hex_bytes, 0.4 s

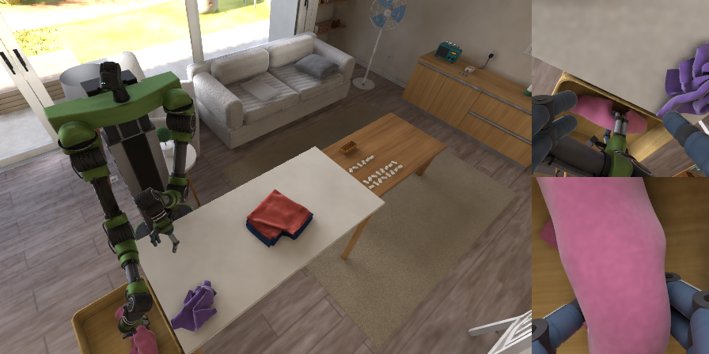R -487 1402 319, 0 100 0, 79 0 61, 21, tips 0 -19 144, 12 20 146, -12 19 146. L -380 1142 593, -6 95 -29, 91 -7 -41, 74, tips 0 46 145, 12 -45 146, -12 -45 147. Base. Camera 2140, 4 75 66, 100 -5 0

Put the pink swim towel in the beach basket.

80781C841800800800F208008008008008008008008008008038017FE80080080068D800800800800800800800800800800800800
